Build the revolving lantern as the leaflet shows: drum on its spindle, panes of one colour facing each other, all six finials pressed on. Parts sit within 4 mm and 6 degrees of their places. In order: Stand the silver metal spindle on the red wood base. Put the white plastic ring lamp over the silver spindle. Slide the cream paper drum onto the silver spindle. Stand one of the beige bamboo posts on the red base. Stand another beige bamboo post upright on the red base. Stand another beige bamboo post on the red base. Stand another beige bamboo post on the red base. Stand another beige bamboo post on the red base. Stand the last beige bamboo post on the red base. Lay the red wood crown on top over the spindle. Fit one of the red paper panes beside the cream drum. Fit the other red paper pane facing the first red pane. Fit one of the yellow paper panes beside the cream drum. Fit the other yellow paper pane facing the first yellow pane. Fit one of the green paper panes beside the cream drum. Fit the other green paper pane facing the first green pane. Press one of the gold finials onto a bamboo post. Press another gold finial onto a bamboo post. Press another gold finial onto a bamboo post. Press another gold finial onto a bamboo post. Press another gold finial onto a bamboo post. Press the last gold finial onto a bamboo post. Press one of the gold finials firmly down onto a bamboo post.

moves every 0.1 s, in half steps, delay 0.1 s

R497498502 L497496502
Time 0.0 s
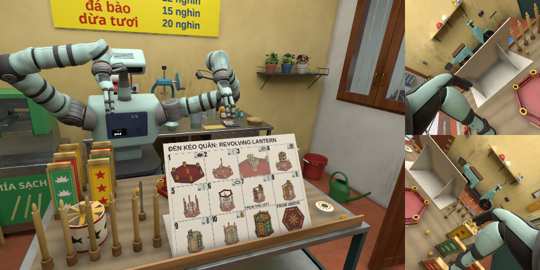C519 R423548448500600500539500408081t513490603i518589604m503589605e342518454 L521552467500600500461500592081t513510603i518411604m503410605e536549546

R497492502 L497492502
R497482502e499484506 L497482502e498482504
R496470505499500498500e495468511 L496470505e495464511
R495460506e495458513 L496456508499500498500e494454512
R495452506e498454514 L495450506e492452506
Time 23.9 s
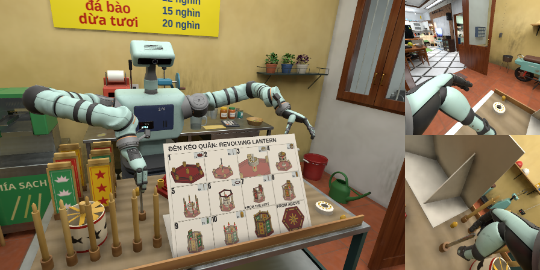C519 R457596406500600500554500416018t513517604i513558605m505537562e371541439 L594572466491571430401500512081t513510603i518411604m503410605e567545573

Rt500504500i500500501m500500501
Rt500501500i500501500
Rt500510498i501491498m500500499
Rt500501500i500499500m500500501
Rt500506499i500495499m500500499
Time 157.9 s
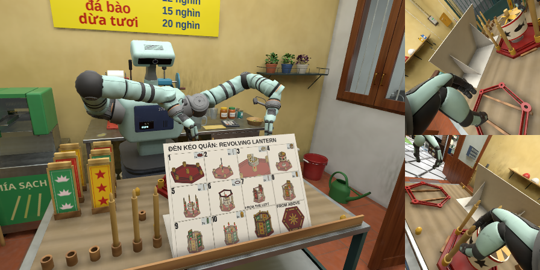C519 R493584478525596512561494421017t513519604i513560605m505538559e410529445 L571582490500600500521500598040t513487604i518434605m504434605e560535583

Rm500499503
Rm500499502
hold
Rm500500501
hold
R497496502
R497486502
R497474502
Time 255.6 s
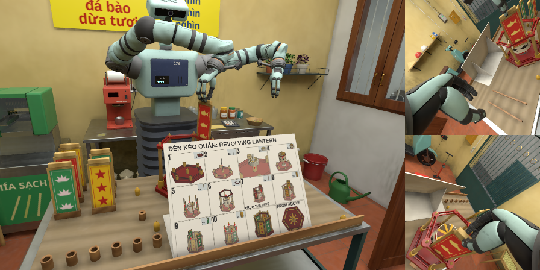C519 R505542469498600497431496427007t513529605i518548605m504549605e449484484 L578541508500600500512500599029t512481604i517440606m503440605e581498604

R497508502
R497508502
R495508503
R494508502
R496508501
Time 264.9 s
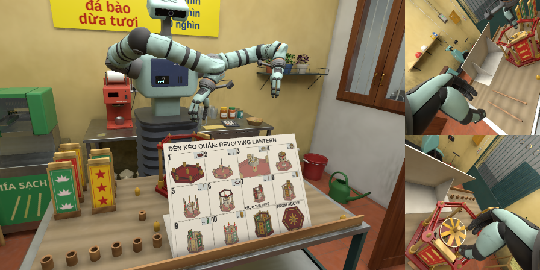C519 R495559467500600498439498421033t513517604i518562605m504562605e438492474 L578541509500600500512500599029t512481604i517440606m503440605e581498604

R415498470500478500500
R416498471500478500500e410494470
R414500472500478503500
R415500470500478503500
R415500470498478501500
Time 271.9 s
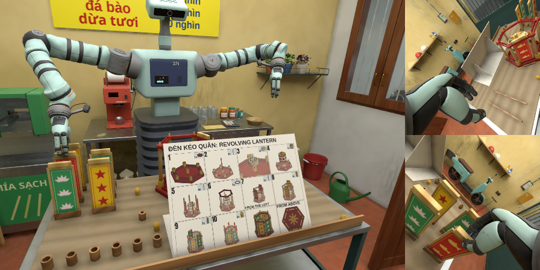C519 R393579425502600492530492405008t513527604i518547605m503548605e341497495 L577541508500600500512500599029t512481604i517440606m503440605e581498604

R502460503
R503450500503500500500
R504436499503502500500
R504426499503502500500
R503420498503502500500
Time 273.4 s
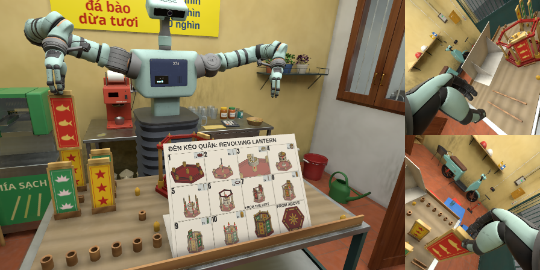C519 R402528424501600496515496401008t513527604i518547605m504548605e343487498 L577541508500600500512500599029t512481604i517440606m503440605e581498604

R569490515501526502500
R574492514500526500500
R574494514500526500500
R571496514500526500500
R568494513500526500500
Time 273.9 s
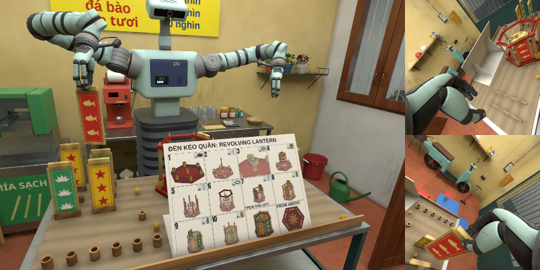C519 R420527427500600497493497400008t513527604i518547605m504548605e357482485 L578541508500600500512500599029t512481604i517440606m503440605e581498604

R570492516500526500500
R572492518500526500500
R572494518500526500500
R570494516499524498500
R569496515499524498500
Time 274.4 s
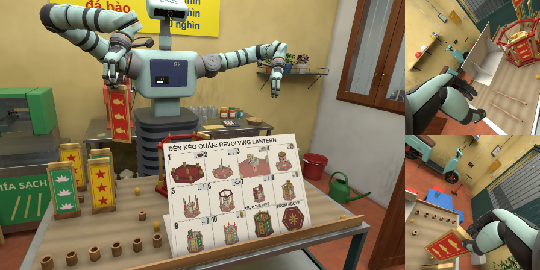C519 R440525431499600497468497405007t513527604i518547605m504548605e378475476 L578541508500600500512500599029t512481604i517440606m503440605e581498604

R568494516500526500500
R568492513500526500500
R570494512500526500500
R568500513499524498500
R565506513499522498500
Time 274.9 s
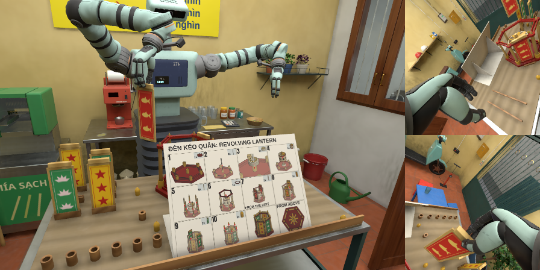C519 R460525435498600498445497417007t513527604i518547605m504548605e404472473 L578541508500600500512500599029t512481604i517440606m503440605e581498604

R554512511500518500500
R542516507500514500500
R531512505499510498500
R521508505499508498500
R508502504
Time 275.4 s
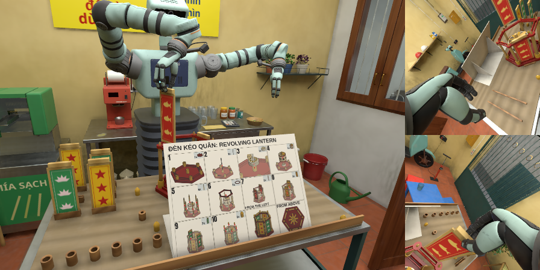C519 R474528437498600498433497426007t513527604i518547605m504548605e419475474 L578541508500600500512500599029t512481604i517440606m503440605e581498604

R500498503
hold
hold
hold
R497498500
R494498499
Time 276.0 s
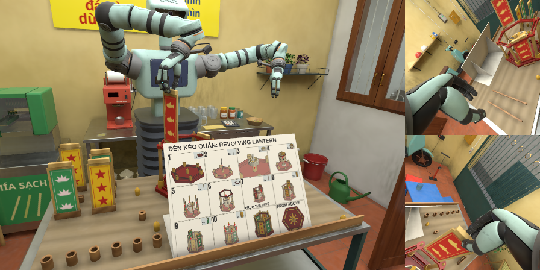C519 R475529438498600498432497426007t513527604i518547605m504548605e420475474 L578541509500600500512500599029t512481604i517440606m503440605e581498604

hold
hold
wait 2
R497500502
hold
R497502502
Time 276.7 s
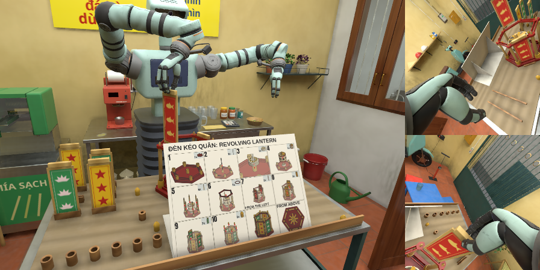C519 R475529437498600498432497426007t513527604i518547605m504548605e419475474 L578541509500600500512500599029t512481604i517440606m503440605e581498604

R495502503
R494504502500500503500
R494504502
R495502503
R495500503
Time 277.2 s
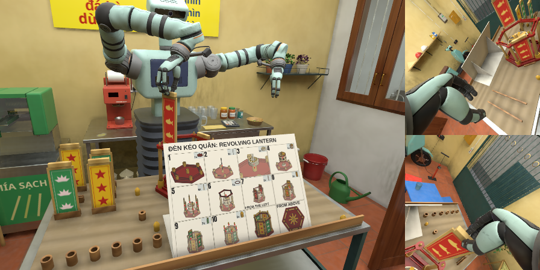C519 R474531438497600498432496426007t513527604i518547605m504548605e420475473 L578541508500600500512500599029t512481604i517440606m503440605e581498604

R495500503
hold
hold
R496498501
R496502501
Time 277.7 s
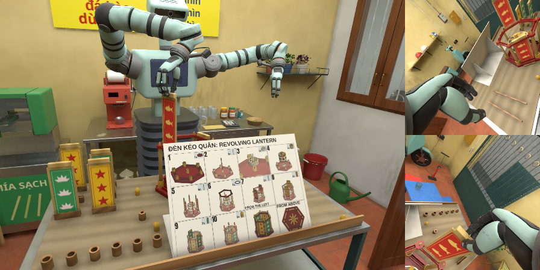C519 R474531438497600498432496426007t513527604i518547605m504548605e419476473 L578541508500600500512500599029t512481604i517440606m503440605e581498604

R497506502
R497506502
R496508501
R496508501
R497508502i500494498
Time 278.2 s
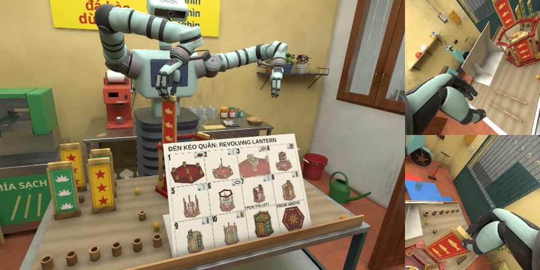C519 R474534438497600498432496426007t513527604i518547605m504548605e419477472 L578541508500600500512500599029t512481604i517440606m503440605e581498604

R497508502
R497508502
R497508502
R497510502
R497510502
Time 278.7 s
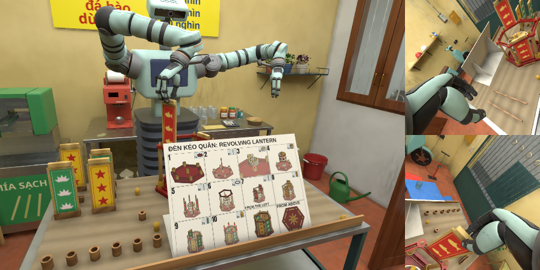C519 R474537438497600498432496426007t513527604i518547606m504548605e420479472 L578541508500600500512500599029t512481604i517440606m503440605e581498604

R496510501
R496510501
R497510502
R497508502
R497506502
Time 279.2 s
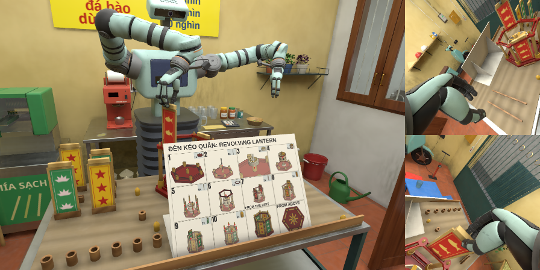C519 R474541438497600498432496426007t513527604i518547606m504548605e420481471 L578541508500600500512500599029t512481604i517440606m503440605e581498604

R497508502
R497508502e500514493
R496508501
R496508501t502511496
R497510502
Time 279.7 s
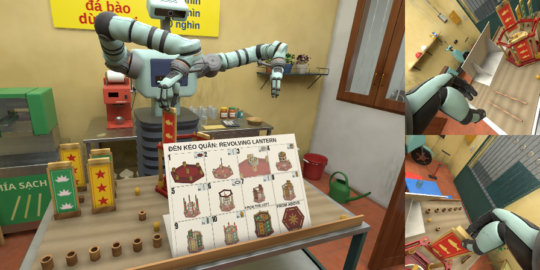C519 R474544438497600498432496426007t513527604i518547606m504548605e420483469 L578541508500600500512500599029t512481604i517440606m503440605e581498604

R497508502
R494508502
R494508502
R497508502
R497508502
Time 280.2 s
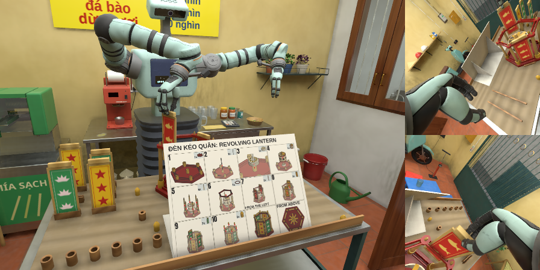C519 R474547438497600498433496426007t514528604i518547606m504548605e420485469 L578541508500600500512500599029t512481604i517440606m503440605e581498604

R497510502
R497510502
R497508502
R497506500
R497506500
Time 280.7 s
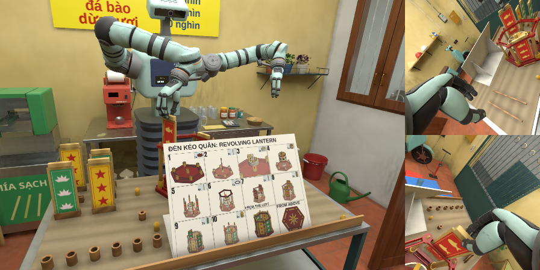C519 R474550438497600498432496426007t514528604i518547606m504548605e420487468 L578541508500600500512500599029t512481604i517440606m503440605e581498604

R496508501
R496508501
R498508501
R498508501
R497508502
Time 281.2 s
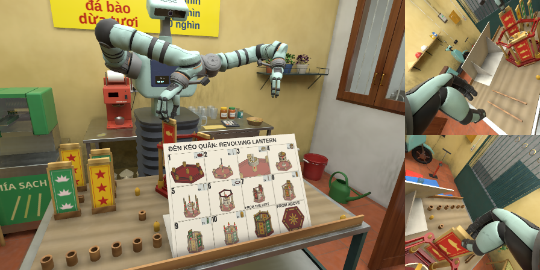C519 R474553438497600498432496426007t514528604i518547606m504548605e420489468 L578541508500600500512500599029t512481604i517440606m503440605e581498604

R496508501
R496510501
R497508502
R497508502
R497508502
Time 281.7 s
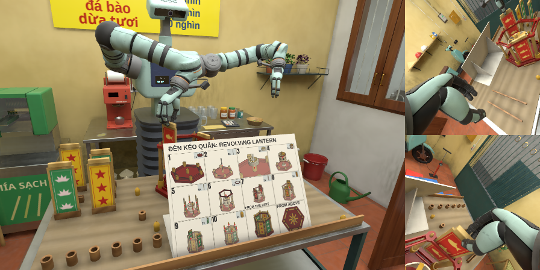C519 R474557438497600498432496426007t514528604i518547606m504548605e421491467 L578541508500600500512500599029t512481604i517440606m503440605e581498604

R498508501
R498508501
R496508501
R496508501
R496508501
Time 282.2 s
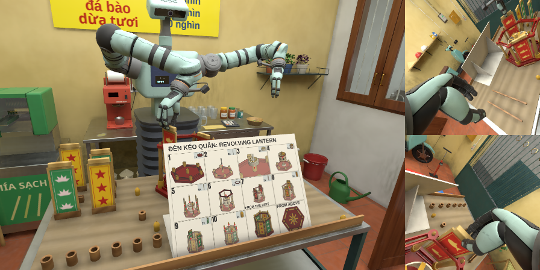C519 R474559438497600498432496426007t514528604i518547606m504548605e421492467 L578541508500600500512500599029t512481604i517440606m503440605e581498604

R496510501
R496510501
R497508502
R497508502
R497508502
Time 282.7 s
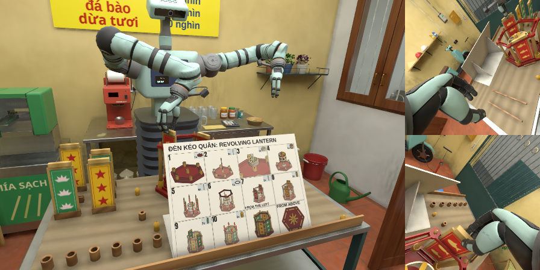C519 R474563438497600498433496426007t514528604i518547606m504548605e421494466 L578541508500600500512500599029t512481604i517440606m503440605e581498604

R497508502
R497510502
R496510501
R496508501
R496508501
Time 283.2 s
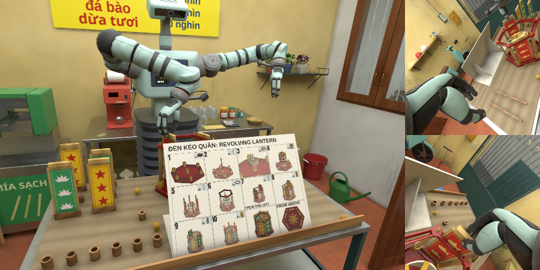C519 R474566438497600498432496426007t514528604i518547606m504548605e422497466 L578541508500600500512500599029t512481604i517440606m503440605e581498604

R496508501
R497508502t500510497i499492497m500496498
R497508502
R496508501
R496508501
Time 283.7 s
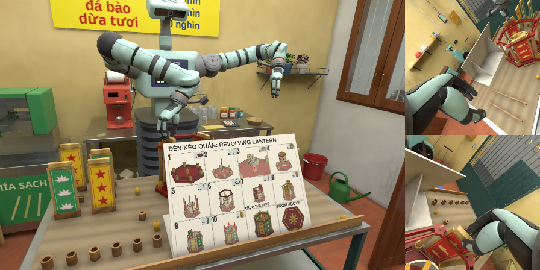C519 R474569438497600498433496426007t513527604i518547605m503547605e422498465 L578541508500600500512500599029t512481604i517440606m503440605e581498604

R497506502
R497504502
hold
hold
hold
R498498501500498500500
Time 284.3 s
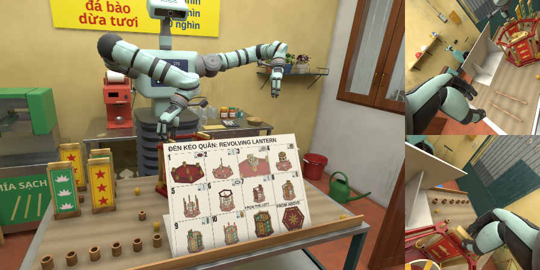C519 R473570438497600498433496426007t513527604i518547605m503547605e422499465 L578541508500600500512500599029t512481604i517440606m503440605e581498604

R500500503498498501500
R501502504496498501500e504510499
R501502504
R498502501
R497504500
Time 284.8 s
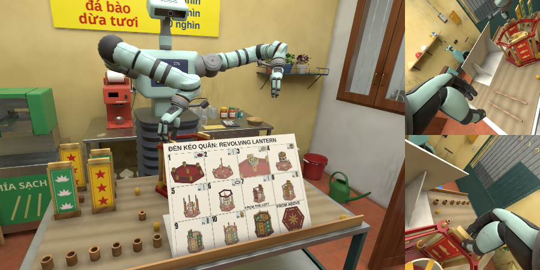C519 R474571438496600496434494425007t513527604i518547605m503547605e423501465 L578541508500600500512500599029t512481604i517440606m503440605e581498604

R498504501
R498504501
R497504502
R497504502
R497504502
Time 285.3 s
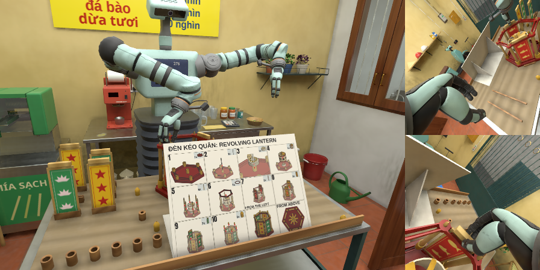C519 R474574438496600496434494425007t513527604i518547605m503547605e423502465 L578541508500600500512500599029t512481604i517440606m503440605e581498604

R497504502
R497504502
R496504501
R496504501e507496503
R497504502
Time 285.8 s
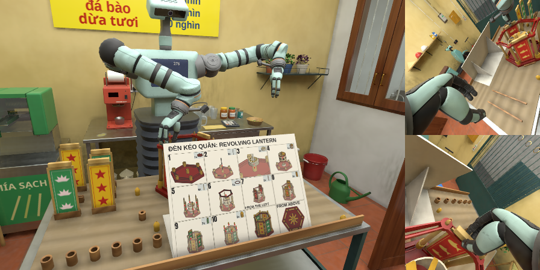C519 R474576438496600496434494425007t513527604i518547605m503547605e424503465 L578541508500600500512500599029t512481604i517440606m503440605e581498604

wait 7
Rt501509498i499494498m500497499
Rt500503499i500498499m500499499
Rt500499500i500501500m500501500
Rt500499500i500501500m500501500
Rt500498500i500502500m500502500
Rt500498500i500502500m500503500
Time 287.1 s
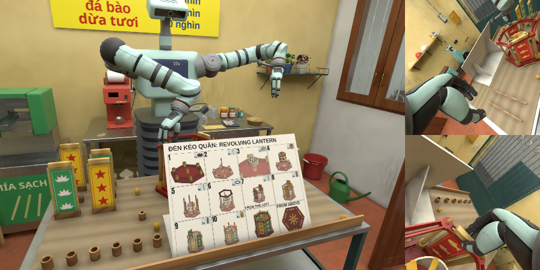C519 R474576438496600496434494425012t513525604i518549605m503549605e424502465 L578541508500600500512500599029t512481604i517440606m503440605e581498604

Rt500497500i500503500m500503500
Rt500498500i500504500m500504500
Rt500501500i500504500
Rt500501500m500503500
Rt500499500i500503500m500503500
Rt500495500i500506500m500506500
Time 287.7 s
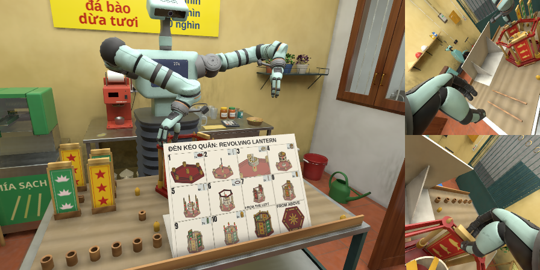C519 R474576438496600496434494425018t513524604i518554605m503554605e424503465 L578541508500600500512500599029t512481604i517440606m503440605e581498604

hold
hold
hold
hold
R497494502t500499500i500501500m500501500
R497486502
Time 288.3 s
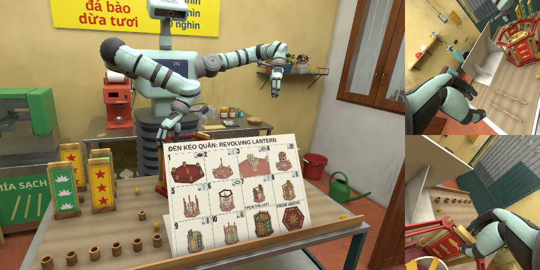C519 R474576438496600496434494425028t513519604i518560605m503560605e424502465 L578541508500600500512500599029t512481604i517440606m503440605e581498604

R497474502t500498500i500502500m500502500
R497458502
R494446502500498500500t500498500i500502500m500502500
R490444500500496500500
R485448496500492500500
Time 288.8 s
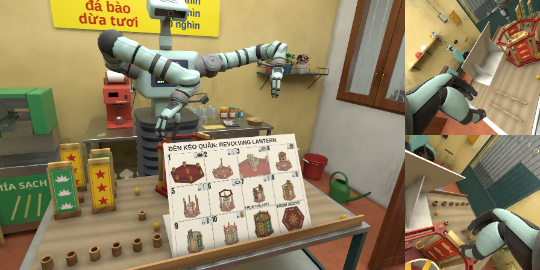C519 R474565438497600495435494424032t513517604i518562606m503562605e421494466 L578541508500600500512500599029t512481604i517440606m503440605e581498604

R473464490500484500500
R460480485500478500500
R452488480500474500500
R451492479498472501500
R450496481498474501500
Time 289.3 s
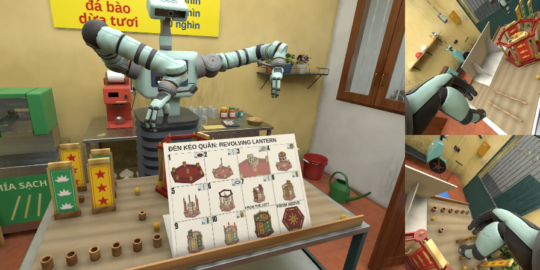C519 R464559433497600494452494412033t513517604i518562606m503562605e407489465 L578541508500600500512500599029t512481604i517440606m503440605e581498604

R451498486500474500500e433506499
R451496486500472500500
R451496483500472500500
R453496482500474500500 L497498502
R451496483500474500500
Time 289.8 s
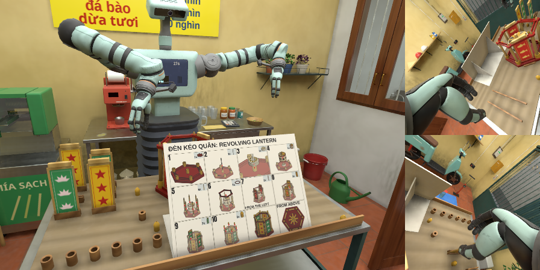C519 R451559428499600493477493403033t513517604i518562606m503562605e388490466 L578541509500600500512500599029t512481604i517440606m503440605e581498604

R450498481500472500500
R449498480500472500500
R450498481500474500500
R451496483500474500500
R450494484500474500500
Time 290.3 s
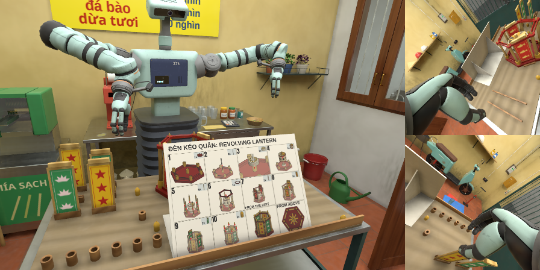C519 R438559422500600493503493400033t513517604i518562606m503562605e370491472 L578541508500600500512500599029t512481604i517440606m503440605e581498604

R450494484500472500500
R452496485500472500500
R456500482500474500500
R461514483499478498500
R470530489499484498500
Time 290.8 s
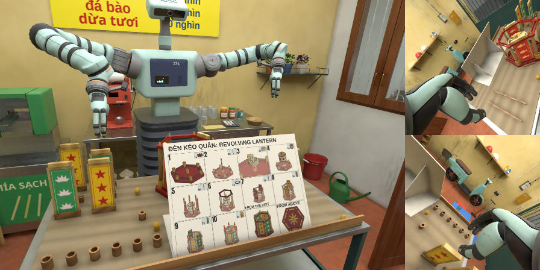C519 R426560417502600493528493404033t513517604i518562606m503562605e358493479 L577541509500600500512500599029t512481604i517440606m503440605e581498604

R481542494500492500500
R493548497
R498542501
R498532504
R498518504
